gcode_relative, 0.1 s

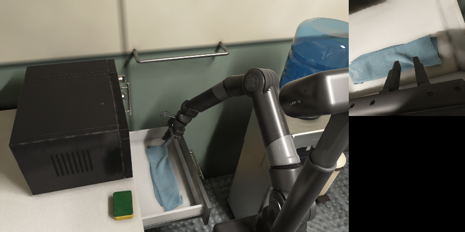R 630 283 780, 4 50 -87, 100 -6 1, 30. Camera -358 540 1824, 73 -22 -65, -25 -97 4

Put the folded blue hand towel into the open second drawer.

G91 G1 X-12.3 Y-3.3 Z15.2
